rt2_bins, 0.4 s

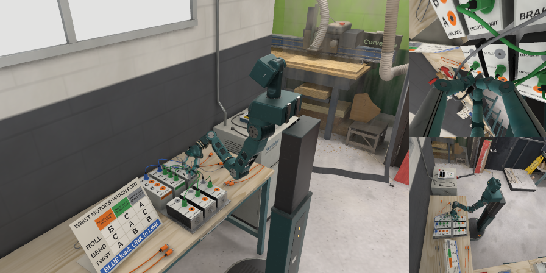R 458 102 207, -20 64 -74, -73 -60 -32, 7, tips 0 -15 152, 5 3 149, -13 8 152. Base. Camera -559 1183 1252, 56 -67 -48, -78 -63 -2

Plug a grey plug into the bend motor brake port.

0 128 128 120 121 122 126 255 128 127 129 128 128 128 128 128 128 128 128 128
